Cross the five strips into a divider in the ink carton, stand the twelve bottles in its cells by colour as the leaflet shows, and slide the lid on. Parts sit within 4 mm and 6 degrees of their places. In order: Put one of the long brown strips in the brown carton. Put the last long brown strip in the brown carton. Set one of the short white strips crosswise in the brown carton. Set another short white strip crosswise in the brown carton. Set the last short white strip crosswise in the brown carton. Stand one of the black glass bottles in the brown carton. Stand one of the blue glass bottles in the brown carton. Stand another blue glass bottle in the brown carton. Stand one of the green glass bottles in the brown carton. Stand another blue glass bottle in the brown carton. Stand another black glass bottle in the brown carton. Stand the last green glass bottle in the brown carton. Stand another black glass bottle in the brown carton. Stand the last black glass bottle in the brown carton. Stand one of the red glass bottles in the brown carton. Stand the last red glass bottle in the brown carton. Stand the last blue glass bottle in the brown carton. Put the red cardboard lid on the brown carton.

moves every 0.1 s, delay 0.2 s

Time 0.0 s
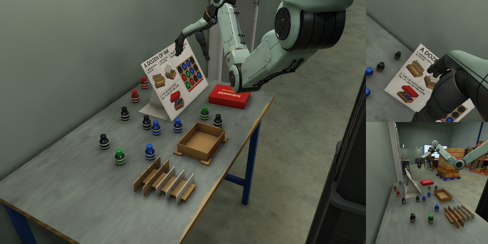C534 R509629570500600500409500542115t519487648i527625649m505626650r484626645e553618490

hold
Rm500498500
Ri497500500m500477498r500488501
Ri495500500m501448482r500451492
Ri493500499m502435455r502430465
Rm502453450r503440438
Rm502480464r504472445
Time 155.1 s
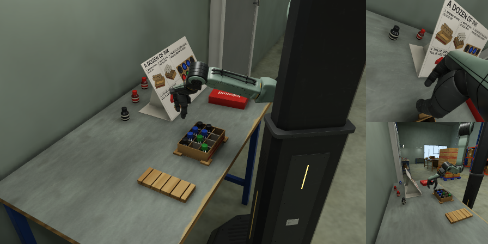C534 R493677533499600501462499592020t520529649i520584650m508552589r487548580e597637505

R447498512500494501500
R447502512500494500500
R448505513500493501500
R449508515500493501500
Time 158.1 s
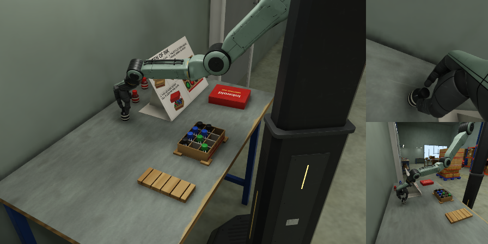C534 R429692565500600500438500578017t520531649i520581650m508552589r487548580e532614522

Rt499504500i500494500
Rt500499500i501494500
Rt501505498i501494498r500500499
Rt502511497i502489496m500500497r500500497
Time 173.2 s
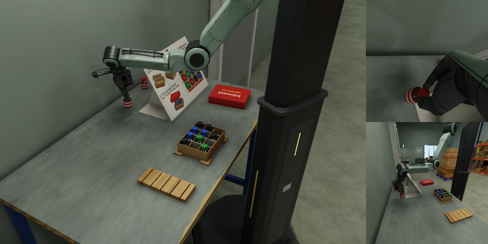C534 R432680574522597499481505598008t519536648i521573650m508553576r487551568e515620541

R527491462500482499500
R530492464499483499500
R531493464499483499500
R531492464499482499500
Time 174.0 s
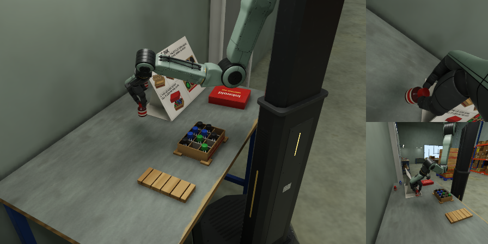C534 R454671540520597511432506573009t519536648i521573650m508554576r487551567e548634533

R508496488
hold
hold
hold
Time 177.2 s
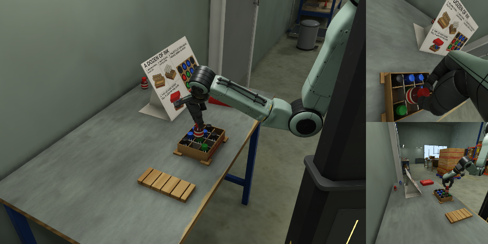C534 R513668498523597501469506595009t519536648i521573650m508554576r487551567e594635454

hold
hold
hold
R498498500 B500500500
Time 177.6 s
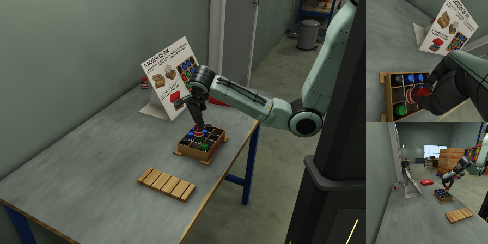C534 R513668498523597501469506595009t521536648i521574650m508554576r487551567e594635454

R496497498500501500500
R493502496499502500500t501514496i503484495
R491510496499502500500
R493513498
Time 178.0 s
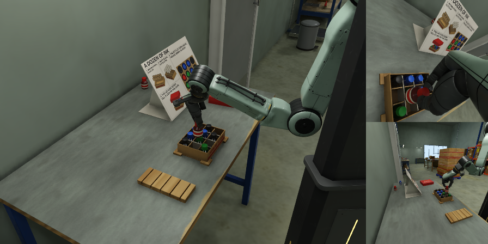C534 R512667498523597501470506595009t521536648i521574650m508554576r487551567e593635454

R497512499500501501500
R500507500
R501502500
hold
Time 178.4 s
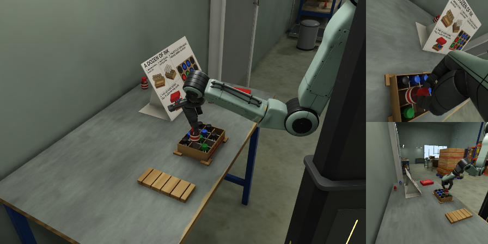C534 R509673497523597500472507596009t521536648i522574651m508554576r487551567e591635454

hold
R500504500501500500500
R501508499502500500500
R501510498503500501500
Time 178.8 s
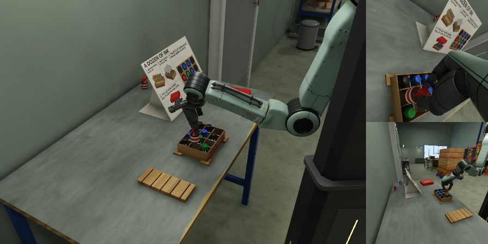C534 R510673497522597499472507596009t521536648i522574651m508554576r487551567e591635454

R501510498503500501500
R501510499502500500500
R500511500
R500512500
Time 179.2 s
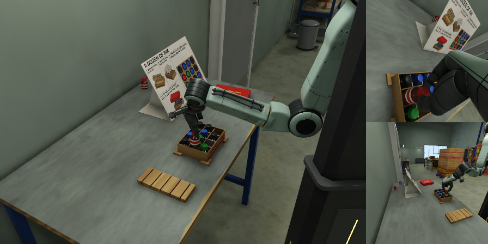C534 R510677496522598503472503596009t521536648i522574651m508554576r487551567e593635453

R500514500
R501515500
R500515500
R500515500
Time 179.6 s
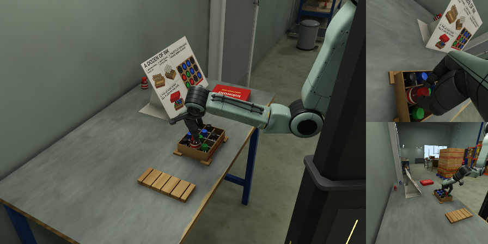C534 R510683496522597504473503596009t521536648i522574651m508554576r487551567e594635453

R500514500
R500508500
hold
hold
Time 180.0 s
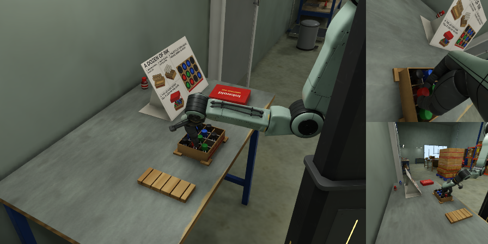C534 R510690496522597504473503596009t521536648i522574651m508554576r487551567e595635453

hold
hold
R500500500t500507498i501492497
R500501500t500501500i500499500
Rt500499500i500501500
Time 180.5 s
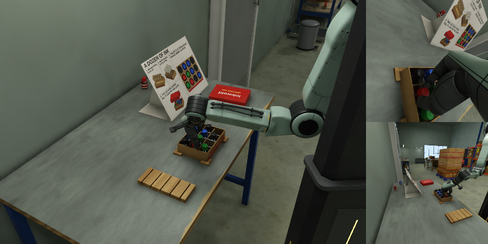C534 R510691496522597504472502596009t521536648i522574651m508554576r487551567e595635453

hold
Rt500499500i500501500
Rt500499500
Rt500495500i499505500m500500501r500500501
R501499500t500491500i499510499m500501504r500498506
R501490500t499489500i498508499m500498508
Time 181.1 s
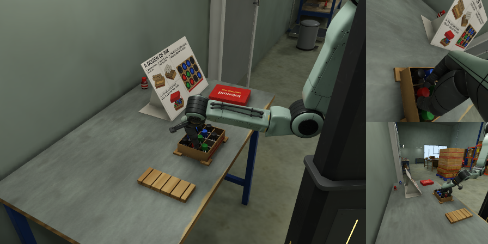C534 R510691496522597504472502596011t520535648i521576651m508554576r487551567e595635453

R502482502500501500500i499503499m500498510r500499506
R508480507500503500500t499499500m500498508r500499507
R515482513500505500500t500504500i500499500m500499504r500499506
R524488520500508500500m499500503
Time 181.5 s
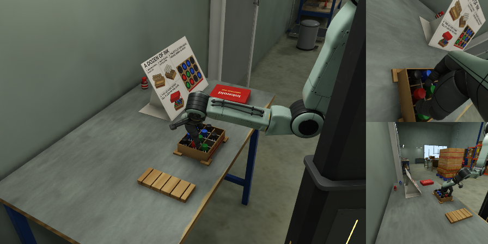C534 R510687497522598504473502596025t520525648i520585650m508553584r487549573e595635453

R532493527500510500500r500500502
R535495530500511500500
R536495530500512500500i500499500
R536496530500512500500
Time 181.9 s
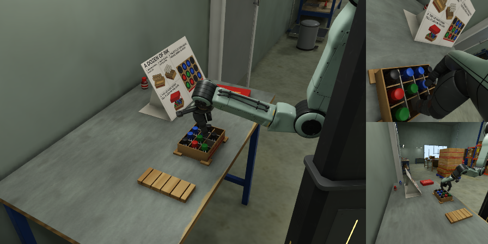C534 R520681505521598501484503599020t520528648i520584650m508552589r487548579e599636453

R536497530500512500500
R533497527500510500500
R528498523501508500500
R521502517501506500500
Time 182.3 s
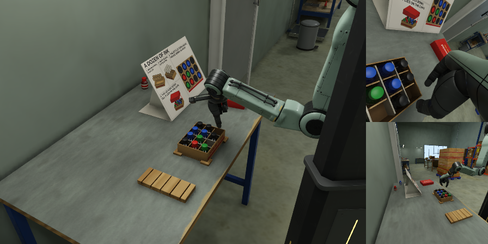C534 R537679518520598496502504600020t520529648i520584650m508552589r487548580e605637453

R514505512
R506504506
hold
R500500500
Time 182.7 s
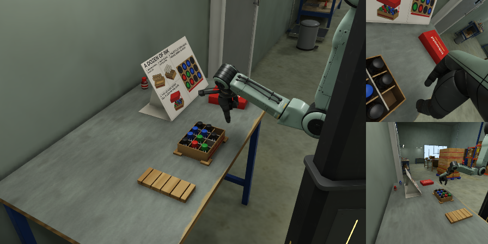C534 R546679526519598494511504599020t520529648i520584650m508552589r487548580e607637453

hold
hold
B502500504
B507500511
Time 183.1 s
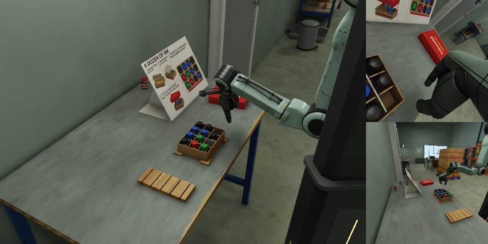C534 R547680527519598495511503599020t520529648i520584650m508552589r487548580e608637453

B512500518
B517500524
R499500501 B521501531
B525501538
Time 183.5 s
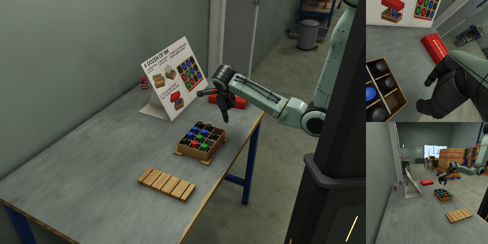C534 R543680527519598496507503600020t520529648i520584650m508552589r487548580e607637455

R499500500 B529501543
B532501548
B535502553
B538502558
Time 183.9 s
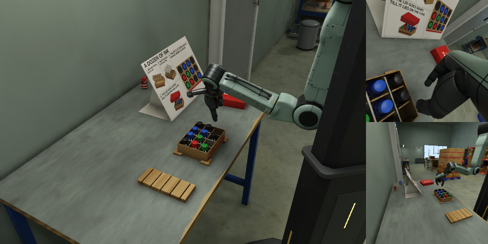C534 R529680530520598498494503600020t520529648i520584650m508552589r487548580e602637465

B540502560
B542502563
B543503566
B543503567
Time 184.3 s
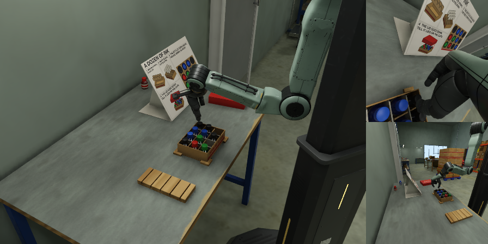C534 R510680530520598502476503597020t520529648i520584650m508552589r487548580e594637480

B543503565
R500500499 B543503563
B542503562
B540502560
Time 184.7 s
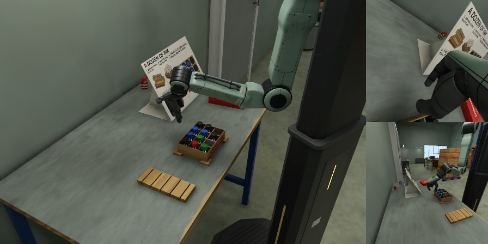C534 R489680526519598506457503590020t520529648i520584650m508552589r487548580e581637494

B537502556
B535502553
B532502549
B528502543
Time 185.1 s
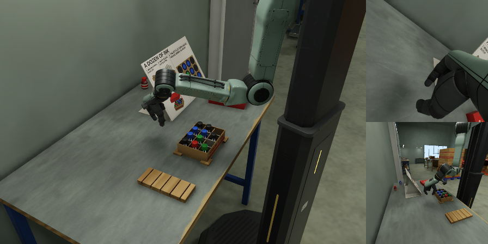C534 R471680519518598509441503580020t520529648i520584650m508552589r487548580e567637505

R500500500 B524501536
B520501529
B516501524
R501499500 B511501517
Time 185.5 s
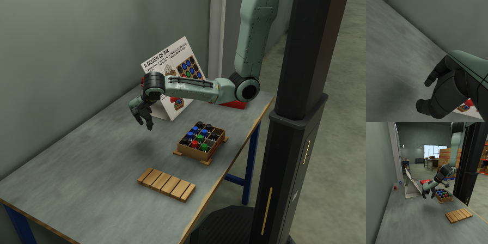C534 R459680512517598511431503572020t520529648i520584650m508552589r487548580e556637510

R501499501 B506501510
hold
hold
R497498511 B500500500
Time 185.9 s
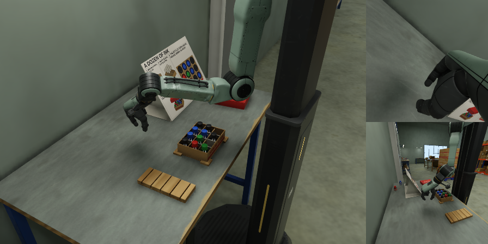C534 R455680510516598512428503569020t520529648i520584650m508552589r487548580e551637513

R491496525500501500500
R486497537500504500500
R484498545500506500500
R483498549500508500500
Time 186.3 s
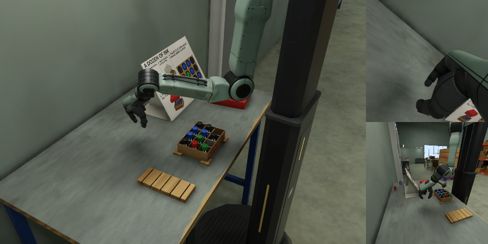C534 R453679517516598511429504571020t520529648i520584650m508552589r487548580e550637513

R482497550500510500500
R482496551500511500500
R480496551501511501500
R479496551501511501500
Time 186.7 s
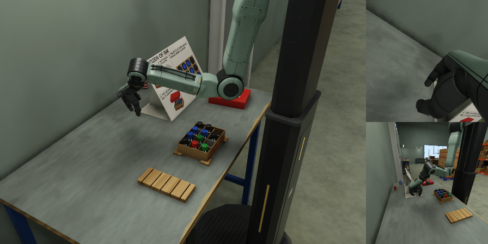C534 R445678539518598507439505579020t520529648i520584650m508552589r487548580e542636514

R480495551501511500500
R482495551501511500500
R484496551500510501500
R489498553500510501500
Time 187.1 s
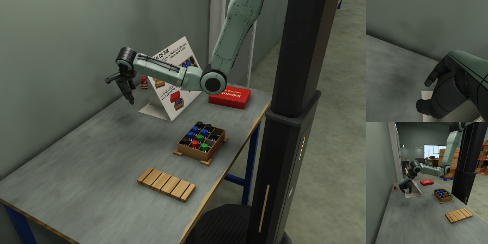C534 R436676562520598504454506588020t520529648i520584650m508552589r487548580e528633519

R494500554501510501500
R499502554501509501500
R503503554501508500500
R506505553501508500500
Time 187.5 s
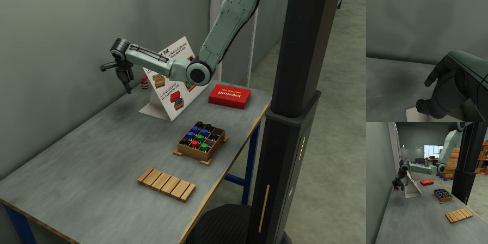C534 R432676585519598500468506594020t520529648i520584650m508552589r487548580e517628527

R508506553500509501500
R511507553500509501500
R512507553501508501500
R512507552501507501500
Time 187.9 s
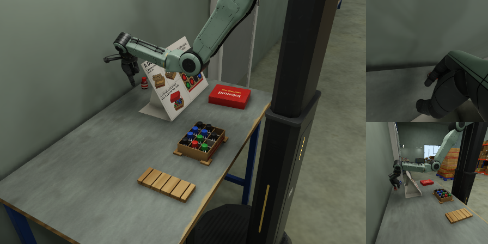C534 R436678609519598496481507598020t520529648i520584650m508552589r487548580e510623538

R512508551501507500500
R512509548501506500500
R511509544501504501500
R508508533
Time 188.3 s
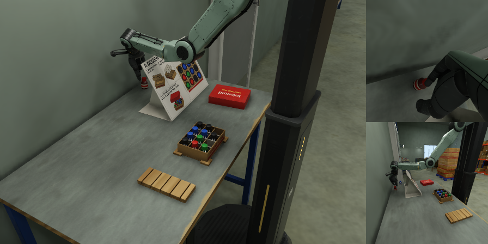C534 R441682632519598494492507599020t520529648i520584650m508552589r487548580e506616551

R505507522
R502504511
hold
hold
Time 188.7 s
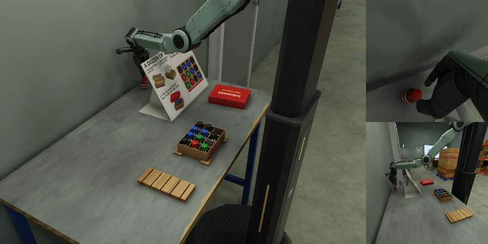C534 R445685645518598494494507600020t520529648i520584650m508552589r487548580e503609562

R500500499500500500500
R500501500
R500506500
R499512499
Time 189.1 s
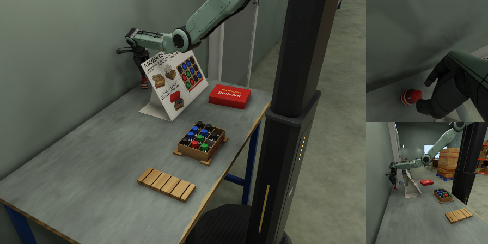C534 R445685645518598494494507600020t520529648i520584650m508552589r487548580e503608562

R499514498
R499512498
R499507499
R500502500
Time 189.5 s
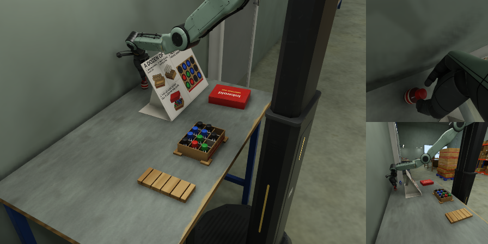C534 R444690645518598494494507600020t520529648i520584650m508552589r487548580e502607563

R500500500
hold
Ri500499500
Rt500504500i500496500
R500501500
Ri500495500
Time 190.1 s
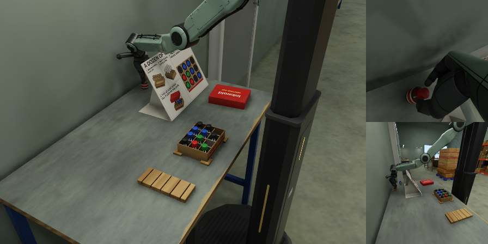C534 R444691645518598494494507600020t520529648i520584650m508552589r487548580e501606563

Rt499503500i500495500
Rt499503500i500495500
Rt500503500i501495500
Rt500503500i500495500
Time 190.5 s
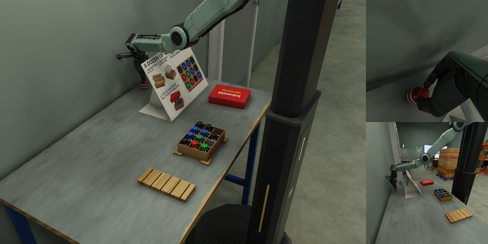C534 R444692645518598494494507600013t519533648i520578650m508552589r487548580e501606563

Rt500499500i500497500
Rt501504499i501495498m500500499r500500499
Rt501511497i502490496m501500496r500500496
Rt501516496i502486495
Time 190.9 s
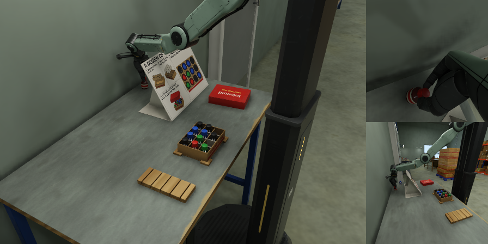C534 R444692645518598494494507600011t519534649i521575651m507552589r487548580e501606563

R500499499i502487496m500500496r500500496
R499495495t502514496m500500496r500500497
R497490490m500500496r500500497
R495489479m500500496r500500497
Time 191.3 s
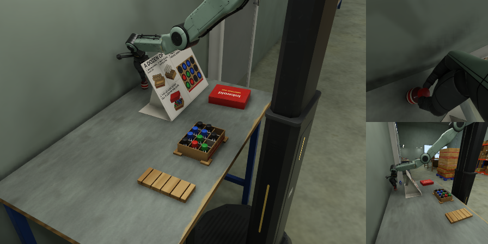C534 R444691644518598494494507600008t519536648i521573650m508552585r487549575e501606563

R493490468m500500496r500501497
R490490458
R488488452m500500497r500501497
R488487449
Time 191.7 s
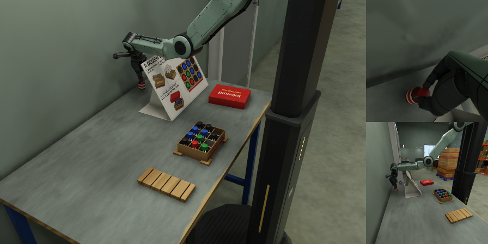C534 R441687633517598494494507600008t519536648i522574650m508553580r487549571e504613556

R488488449499499499500m500501497r500501497
R488488448499498499500
R488488448499497499500
R490488448499496499500
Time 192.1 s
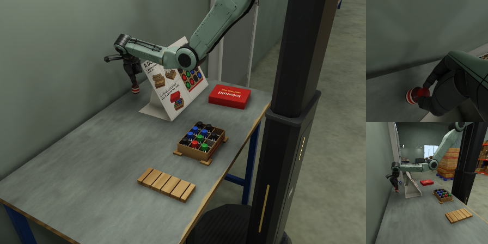C534 R436681611517598495493506600008t519536648i522574650m508553576r487550568e507620543

R492488448499496499500
R495488447499495500500
R499489447499493500500
R505490447499492499500
